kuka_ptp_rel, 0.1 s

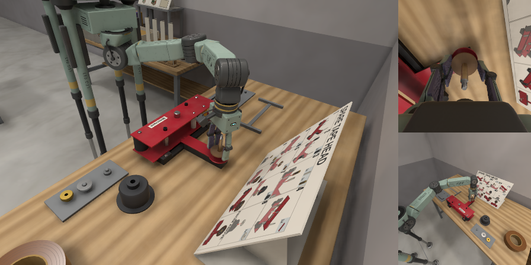R joints -31 103 88 65 79 97 70, 857 -24 61, 0 0 -100, 97 -26 0, 54. Torso joints 571. Base. Camera 1178 -444 522, -56 56 -61, 68 73 5

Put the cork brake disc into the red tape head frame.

PTP_REL {A1 -0.05, A2 -0.14, A3 0.09, A4 0.14, A5 0.08, A6 -0.17, A7 -0.06}
GRIP(40.4)
